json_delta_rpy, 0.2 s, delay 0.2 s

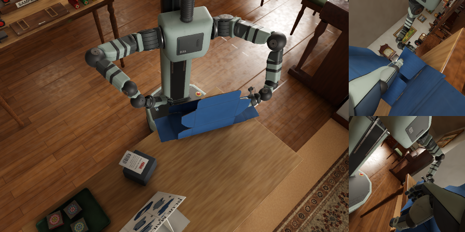R 355 -209 829, -5 24 -97, -19 95 24, 61, tips 13 2 105, 17 76 105, 3 76 105, -10 76 102. L 450 136 783, 2 -56 -83, -1 83 -56, 25, tips 46 -87 62, 25 -121 80, 3 -129 85, -14 -124 79. Base. Camera 1161 -399 2017, -52 16 -84, 28 96 1

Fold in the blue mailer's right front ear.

{"right": {"position": {"x": 0.4, "y": 0.7, "z": -0.6}}, "left": {"grip": 0.27, "index": {"index_x": -0.8, "index_y": 1.4, "index_z": 1.3}}}
